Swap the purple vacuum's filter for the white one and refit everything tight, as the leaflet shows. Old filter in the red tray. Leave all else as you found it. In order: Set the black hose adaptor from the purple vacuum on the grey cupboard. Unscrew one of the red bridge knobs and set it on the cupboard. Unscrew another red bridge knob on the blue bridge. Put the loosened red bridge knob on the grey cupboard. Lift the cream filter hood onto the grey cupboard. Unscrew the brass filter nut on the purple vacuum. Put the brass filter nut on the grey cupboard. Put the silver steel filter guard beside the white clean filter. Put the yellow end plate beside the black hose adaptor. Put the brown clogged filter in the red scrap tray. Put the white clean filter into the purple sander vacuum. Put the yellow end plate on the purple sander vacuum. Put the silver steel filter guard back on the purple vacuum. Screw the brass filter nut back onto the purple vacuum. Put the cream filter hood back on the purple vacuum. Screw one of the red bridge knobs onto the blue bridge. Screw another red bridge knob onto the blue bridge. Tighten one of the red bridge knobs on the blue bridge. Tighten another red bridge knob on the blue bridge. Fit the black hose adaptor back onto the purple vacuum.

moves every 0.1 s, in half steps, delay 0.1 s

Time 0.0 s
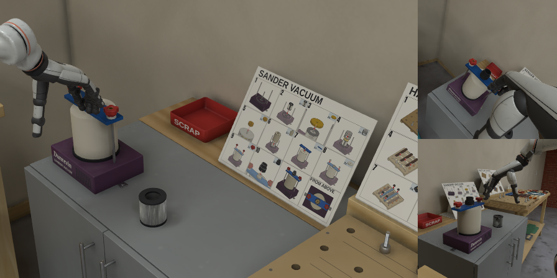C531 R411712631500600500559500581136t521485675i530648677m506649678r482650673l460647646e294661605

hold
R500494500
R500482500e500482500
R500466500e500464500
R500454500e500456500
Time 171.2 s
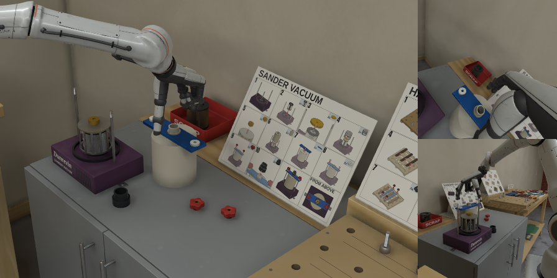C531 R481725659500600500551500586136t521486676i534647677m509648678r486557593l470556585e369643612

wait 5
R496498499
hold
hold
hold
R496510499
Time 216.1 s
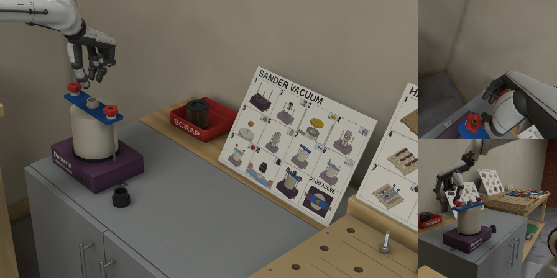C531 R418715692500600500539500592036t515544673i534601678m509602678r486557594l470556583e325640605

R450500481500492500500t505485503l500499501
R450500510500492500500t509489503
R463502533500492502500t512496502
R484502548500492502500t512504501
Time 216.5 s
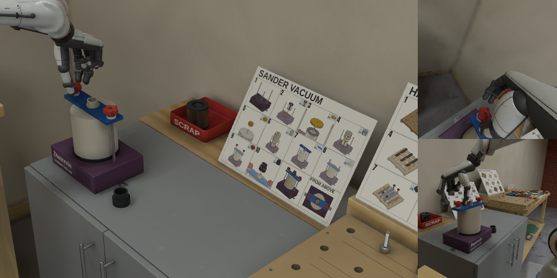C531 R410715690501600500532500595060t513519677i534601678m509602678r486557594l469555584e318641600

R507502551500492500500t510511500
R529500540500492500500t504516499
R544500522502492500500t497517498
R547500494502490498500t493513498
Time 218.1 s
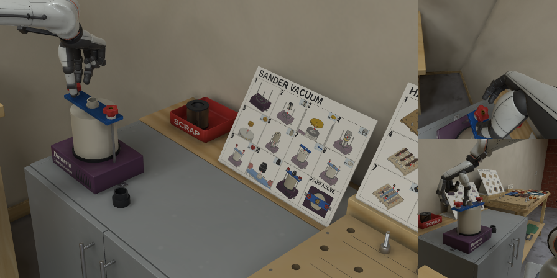C531 R411716689500600500516500599059t521521677i534601678m509602678r486557594l469555584e323640604

R476500541500492502500t503509499
R495500552500492502500t502511499
R520500547500492500500t498513499
R538498531502492498500t493513499
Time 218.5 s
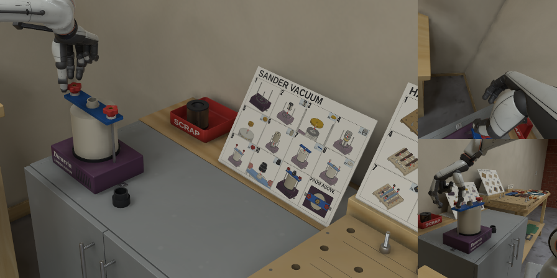C531 R406716697499600499510501599054t530525677i534601678m509602678r486557594l469555584e324640604

R546498502502490498500t490507499
R543500477502490500500t489501499
R526502457502490500500t491494500
R505502446500490500500t494489501
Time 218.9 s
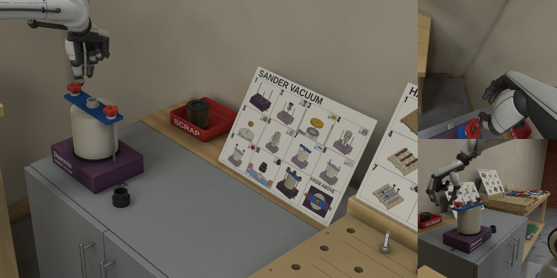C531 R414715698500600500504500600036t521544674i534601678m509602678r486557594l469555584e332641609

R481502449500492500500t499485503
R461502461500492500500t503483503
R449502487500492500500t510487503
R450502514500492502500t513495502
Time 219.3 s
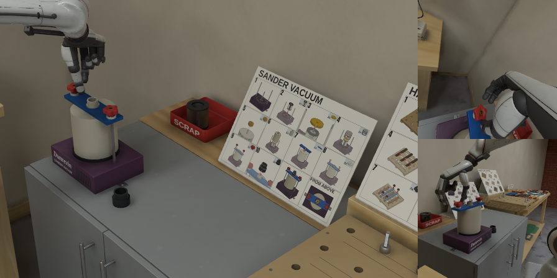C531 R411715689501600500497500600054t511526676i534601678m509602678r486557594l469555584e328640606

R465500538500492502500t512502501
R485500551500492502500t509510500
R510500550500492500500t503515499
R530500536500492500500t496518499
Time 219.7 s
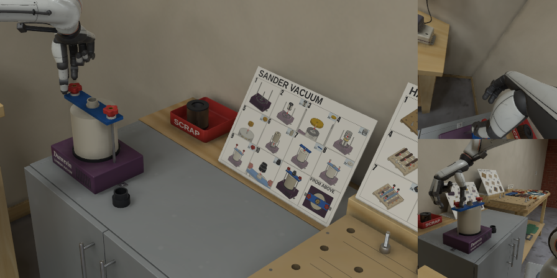C531 R405716697500600499491501600060t533520678i534601678m509602678r486557594l469555584e329641607

R545500512t493515499
R552500489502496498500t490511499
R539502463t487500500
R521504444t484492501
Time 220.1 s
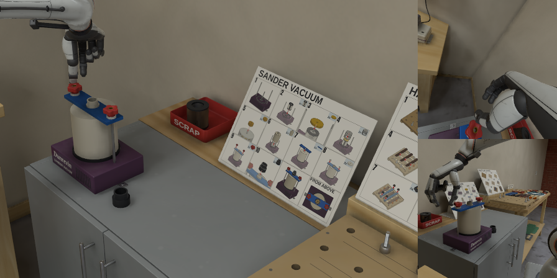C531 R412715698499600500489500599030t531549673i534601678m509602678r486557594l469555584e335641611

R498506439t483483503
R482506439t485471505
R485504446498488498500t488458508
R496500453498480498500t493445511
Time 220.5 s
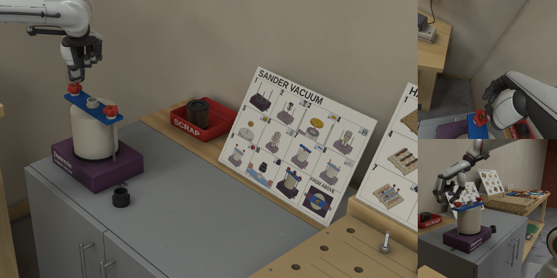C531 R409715691500600501488499599009t515571664i534601678m509602678r486557594l469555584e330641608

R506498458498484500500t494434512
Rt496427512
Rt502423512
Rt506422512
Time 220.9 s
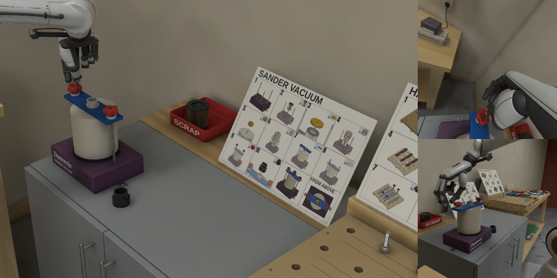C531 R408716690499600502477498597008t510572663i534601678m509602678r486557594l469555584e332641608

Rt511423512
R505502462496504499500t517427510
Rt520473502i500497500m500497500
Rt504498499i500495500m500496500
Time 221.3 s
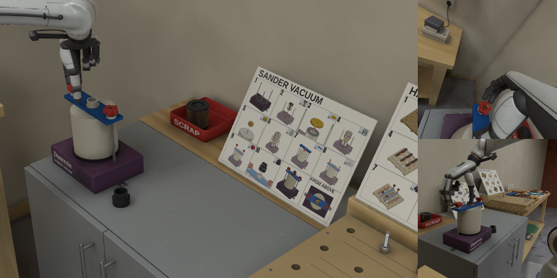C531 R410715684500600501478499598083t521497676i534601678m509602678r486557594l469555584e331641607

Rt499506500m500496500
Rt497507500i500495500m500496500
R498498498i500495500m500496500
Rt499508500i500495500m500496500
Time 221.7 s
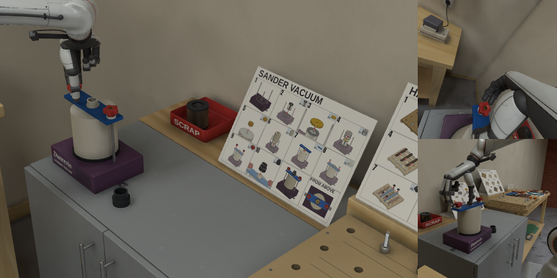C531 R410715685500600500479500598066t521507676i534594678m509595678r486557594l469555584e331641608

Rt500509500i500495500m500496500
Rt500509500i500499500m500496500
Rt500509500i500501500m500496500
Rt500509500m500499500
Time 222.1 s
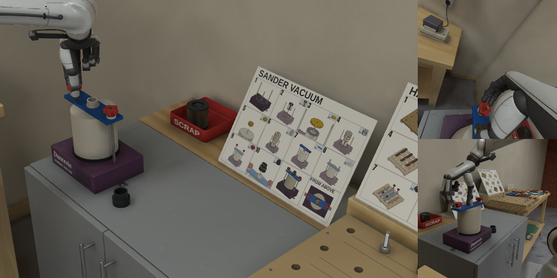C531 R410715685500600500479500598053t521518676i534592678m509591678r486557594l469555584e331641608

Rt500509500m500501500
Rt500508500
Rt500507500
Rt500507500
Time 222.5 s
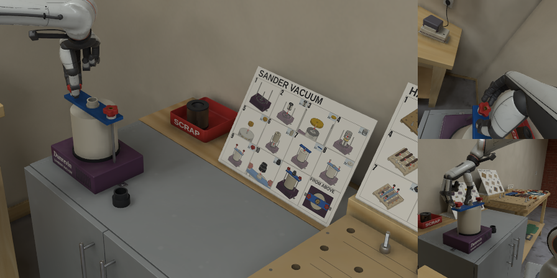C531 R410715685500600500479500598043t522528676i534593678m509592678r486557594l469555584e331641608

Rt500506500
Rt500506500
Rt500505500
Rt500505500
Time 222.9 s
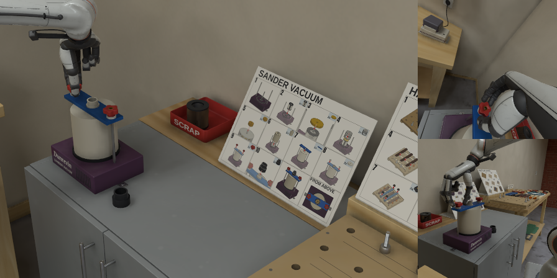C531 R410715685500600500479500598036t522535677i534593678m509592678r486557594l469555584e331641608

Rt500501500i500499500m500499500
Rt501513497i499492498m500493497r500501498l501500498
Rt502526493i498486496m500487495r500500496l501501496
Rt503534489i497483494m499484493r500500496
Rr500500496l501501496
Rt503534489i498483495m499484494r500500496l501501497
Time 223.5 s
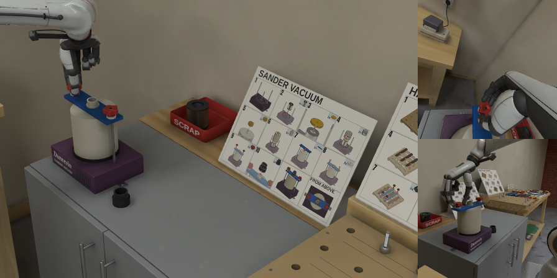C531 R410716685500600500479500598031t522538676i533590678m508590677r486557589l470556580e331641608

Ri498483495r500500496l501501497
Rr500501496l500501497
R500498500500506500500r499501496l500501497
R500498500500524500500
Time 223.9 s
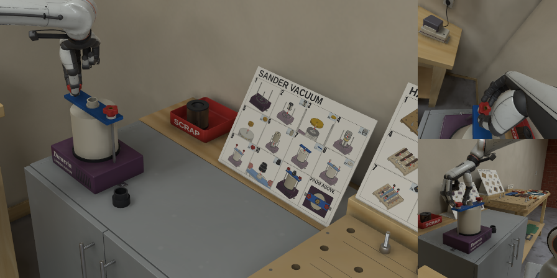C531 R410715685500600500479500598031t522538676i534590678m509590677r486558585l470558576e331641608

R500498498500542500500r499501496l500501497
R500498498500552498500
R502498498500554498500
R502498498498556498500t511533490i497486496m499482493r500502499l500501499
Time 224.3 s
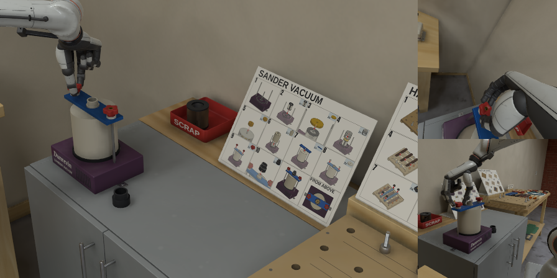C531 R410715685499600500510500600030t515539676i535588677m509592678r486558580l469559573e324640604

R504498499498554498500
R504498497499554496500t517533490i496488496m499481492r500502499
R504498497498556498500t518533490
R504498497498556498500t519533489
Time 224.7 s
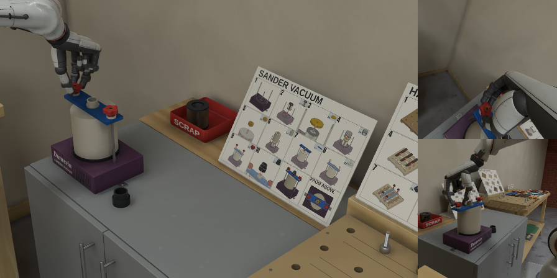C531 R409715685499600500547500588028t512540675i535586677m509592678r486560580l469560572e315641598

R505498495498556498500
R503498494498554498500t519533489i496487495
R505500495496554497500
R505500495496556497500t520533489m499479491
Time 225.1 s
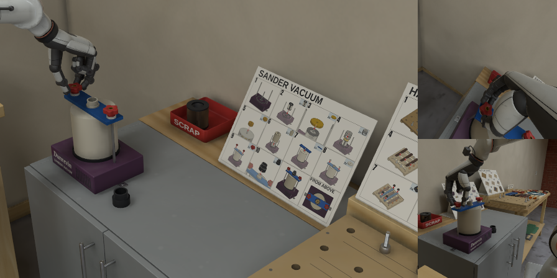C531 R409715686499600501576500565028t514540675i535587677m509593678r486561580l469560572e311642593

R505498495496558497500
R505498493496558499500t522533489
R505498493496558499500
R505498491496560497500t525533489m498477491
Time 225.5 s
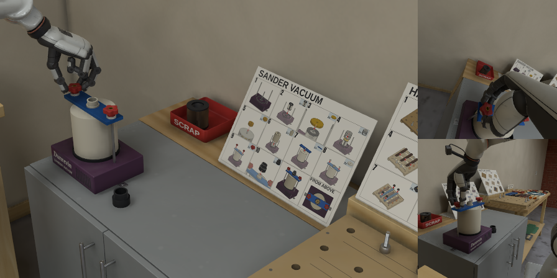C531 R409715686499600501595500531029t512540675i535586677m510594678r486561580l469560572e313642591

R503498490496560497500
R504498486496548499500t501532489i497486495m498477492
R502498482496534501500t491522492
R499498478498524502500t489513496i498490497
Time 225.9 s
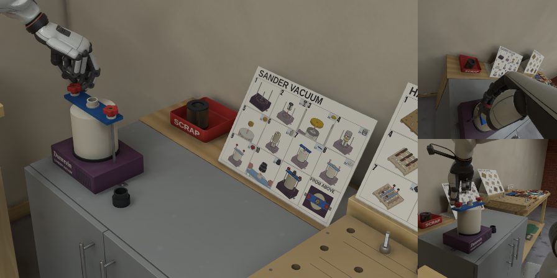C531 R410715688501600501600499498005t536559670i533580675m509593678r486561579l469560572e319641596

R497498477498522502500t490514495m499477492
R497500477496524501500t490516494i498490497
R497500477496526503500t490518493i498489496m498475490
R495502477496536503500
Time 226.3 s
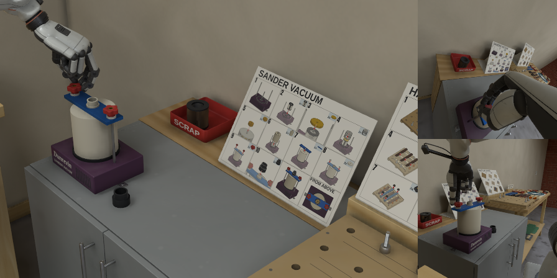C531 R411715688501600501599499484007t535558672i533578676m511593680r486561579l469560572e321641599

R495502475496546503500
R493502475496538503500
hold
hold
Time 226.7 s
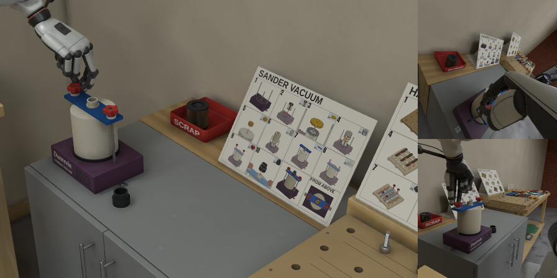C531 R411715688502600501593499463008t532555673i533576675m513594680r486561579l469560572e325640605

R492502473t495517493i498493497m496478492
R492500473497508504500t498507498i499497499m498491498
R492498473t500499500i500501500m500501500
R493494475
R495482479t498499500i499500499m500500499
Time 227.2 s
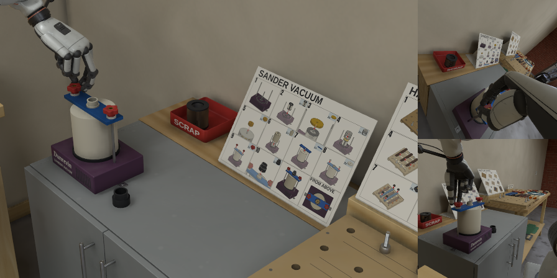C531 R411714688501600501592499462013t534554674i534579676m513597682r486561579l469560572e325640605

R496468481t496499500i498498499m500500499
R498464484498496502500t496495500i499502498m499503498r500499501l500499501
R506472489498486502500t493486501i500514500m498506498r500500505l501497504
R516478484498478502500t492483502i500519501m497505498r500498505l502496506
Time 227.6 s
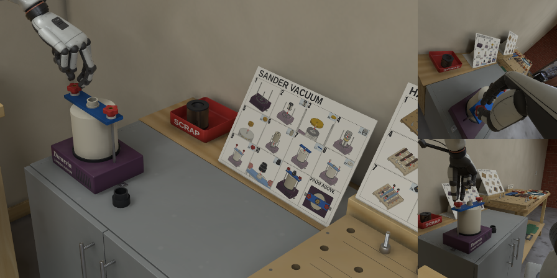C531 R410708684500600501593500463020t531549674i534582676m513599680r486560580l468559573e324640603

R522482475500470500500t493487502i500514502r500498510l500499506
R524484469500464500500t495493501i500507501m498500499l500499503
R527486467500462500500t497497501m499499500r500499507l500500502
R527488465502462500500l501500502
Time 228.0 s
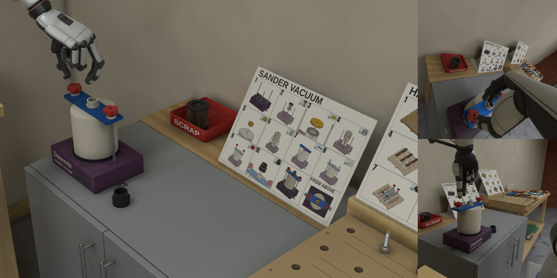C531 R414705680499600499598500483046t523534676i534600678m510602678r486558590l469557579e320641598

R527490465502462498500l501500502
R529492465502462498500r500500501l501500502
R529494467502462498500l500500503
R527496465502462498500
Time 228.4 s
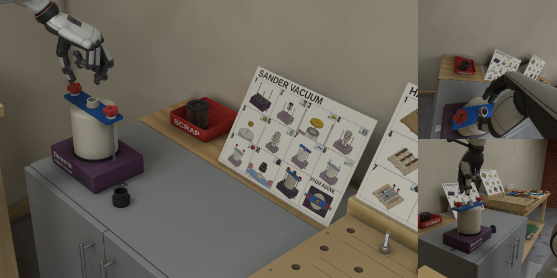C531 R421703673499600500599501515048t522532677i534601678m509601678r486557594l470556582e313642594

R527498465500462498500l500500502
R529498467500462500500l501499501
R529498467502462500500
R529500465502462498500
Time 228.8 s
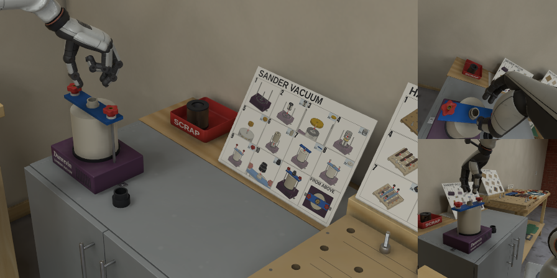C531 R427703667499600499592501540048t522532677i534601678m509601678r486557594l470556584e311642596

R529502465502462498500
R529502467502462500500
R529504467500462500500
R527508467500464500500
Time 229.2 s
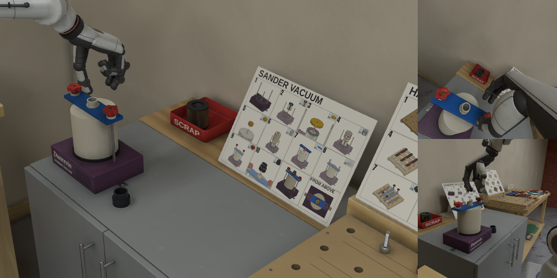C531 R433703660500600500576500565048t522532677i534601678m509601678r486557594l470555585e314641601

R526512469500464500500
R522516475500470500500
R515516482500478500500
R506516489500486500500
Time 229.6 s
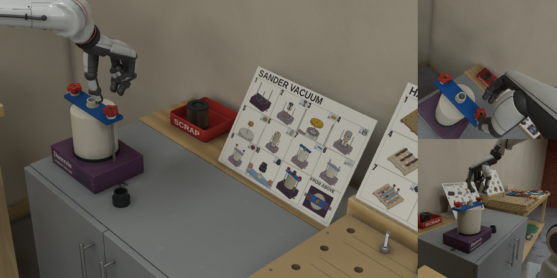C531 R439706653500600500555500583048t522532677i534601678m509601678r486557594l470555585e325640605

R501516496500494500500
R498512500
hold
hold
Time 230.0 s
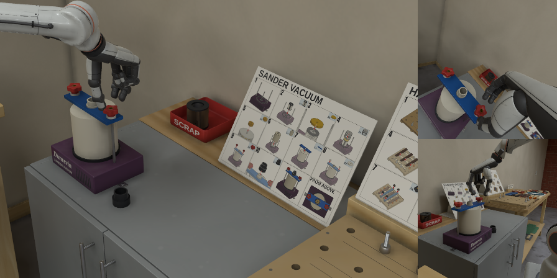C531 R440709652500600500551500586048t522532677i534601678m509601678r486557594l470555585e326640605

hold
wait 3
R500510500
R500522500
R498530500
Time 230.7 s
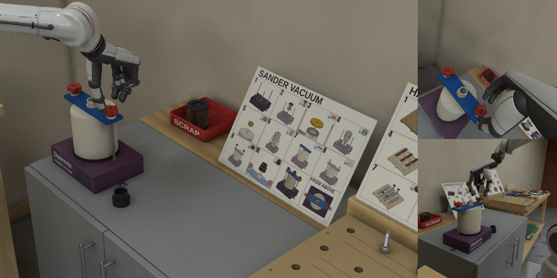C531 R440710652500600500551500586048t522532677i534601678m509601678r486557594l470555585e326640605

R498530500
R503520506
R506510517500496500500
R496502532500484500500
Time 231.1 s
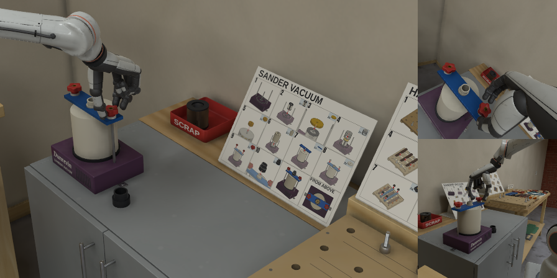C531 R440715654500600500551500586048t522532677i534601678m509601678r486557594l470555585e327640605

R484502546500470500500t500502500
R484502556502464500500
R496502558502462500500t506514499
R511502552504462503500t509524499
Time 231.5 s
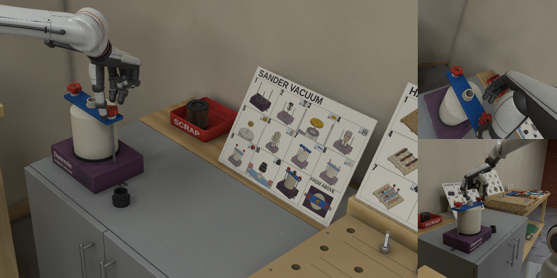C531 R439715661501600498532501595070t514509677i534601678m509601678r486557594l470555585e332641606

R523502539504462503500t509537498
R528502520506462503500t505549498
R526502503506464501500t497558496
R518502484504466501500t494564494
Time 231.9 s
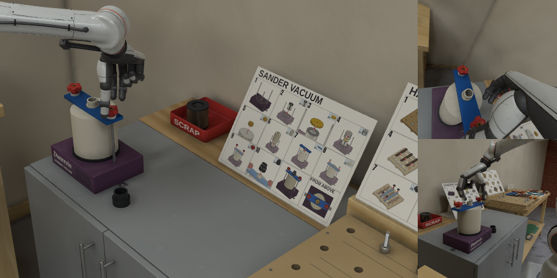C531 R441715663499600498505502600081t539498676i534601678m509601678r486557594l470555585e345643609

R508502473504470499500t486565491
R494502467504480499500t482557489
R484502472t479547489
R488500482502486500500t478538489
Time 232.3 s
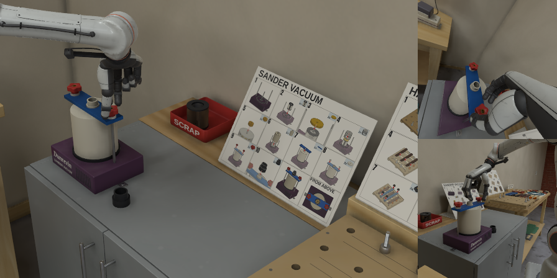C531 R440716655500600499490501599045t540535676i534601678m509601678r486557594l470555585e348644608

R499496490502478500500t480530490
R506494499502482502500t478524491
Rt476519492
Rt476514494
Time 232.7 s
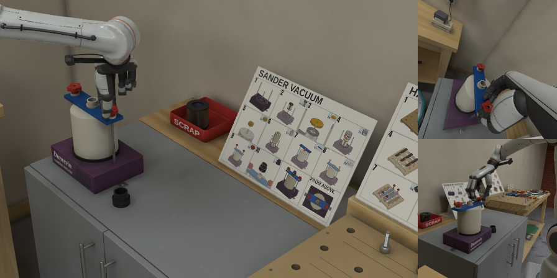C531 R438716651499600500479500598032t530548674i534601678m509601678r486557594l470555585e349644608

Rt477511495
R511492511500498498500t485504499i500499501m500497500
R511494511t493496502i500497501m500494500
Rt498495501i500496500
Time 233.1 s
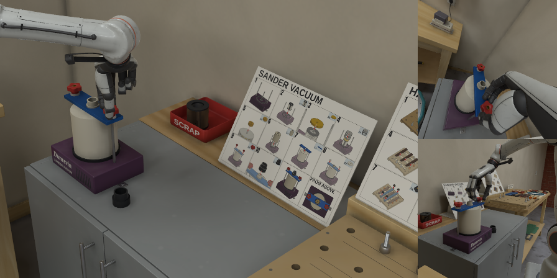C531 R439716651499600500480500598036t523542675i534600678m509600678r486557594l470555585e350644607

Ri500494500m500494500
Ri500494500m500494500
Rt500499500i500495500m500494500
Ri500494500m500494500
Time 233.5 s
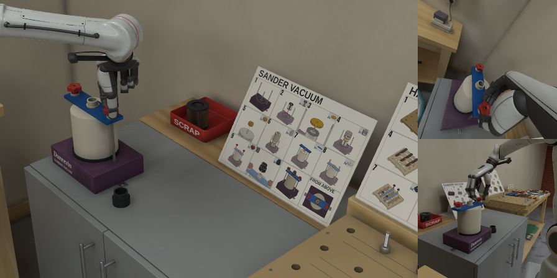C531 R440715652500600500479500598035t521536676i534593678m509591679r486557594l470555585e351644608

Rt500506499i499496499m500497498
Rt502520495i498491497m499492496r500500496l500501497
Rt503533490i498486495m499487493l501500496
Rt503535489i498484495m499485494r500500496l501501496
Ri498483494m499484493r500500496l501501496
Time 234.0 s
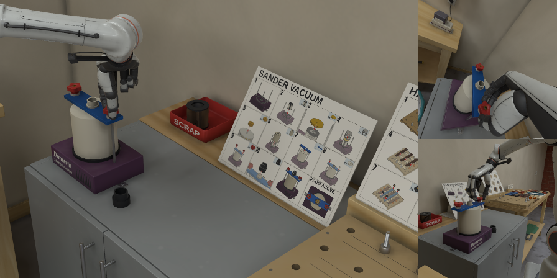C531 R440716652500600500479500598031t521539676i534591678m509590677r486557590l470556581e350644608

Ri497483495r500500496
Rr500501496l500501497
R498496500500504500500r500501496l500501497
R498498500500522500500
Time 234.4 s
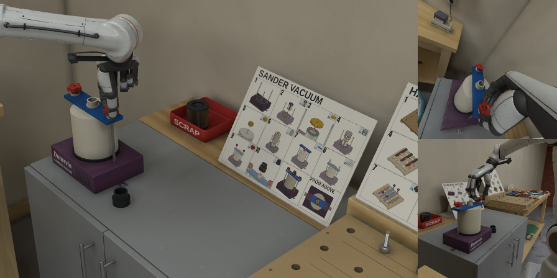C531 R440715652500600500479500598030t521539676i534592678m508590677r486557585l470557577e350644608

R498498500500542500500r499501496l500501497
R498498500500552498500
R500498500500554498500t509534489r499501497l500501497
R500498500500554498500
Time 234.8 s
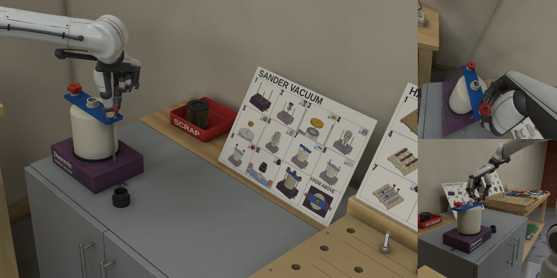C531 R439716652499600500509500600030t516539676i534590678m509591678r486558581l469559574e342642607

R500498500498556498500t511534489m499483493r500502499
R500498500498554498500
R500498498498552498500
R500498498500540498500t512534489r499502499
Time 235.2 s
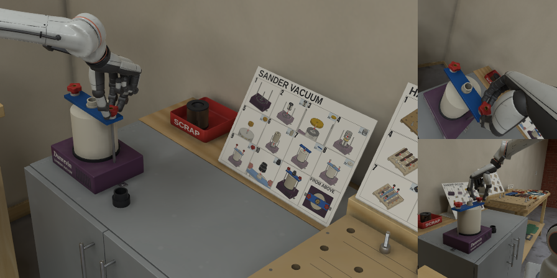C531 R439716653499600500547500589030t516539676i534590678m509591678r486560580l469559572e330641605

R500498498500528498500
R500496498498520498500
R500496500498520498500t513534489
R500498500498520498500
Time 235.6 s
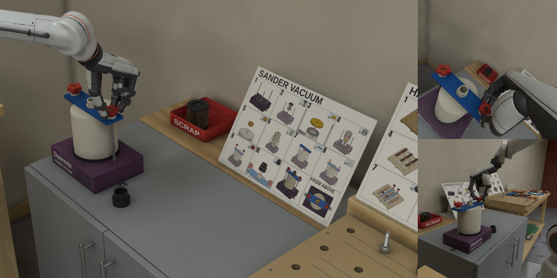C531 R440715653499600500563500578030t516539676i534590678m509591678r485561579l469559572e323640604

R500498498500520500500
R500498498500520500500
R500498498498520500500t514535489
R498498500498520500500
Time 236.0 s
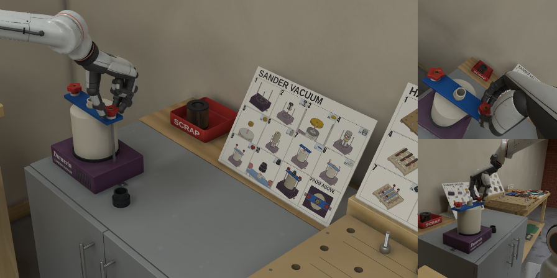C531 R440715652500600501573500569030t518539676i534590678m509590678r485561579l469559572e320641604

R498498500498520500500
R498498500500520500500
R498498500500522500500
R498498500498532500500
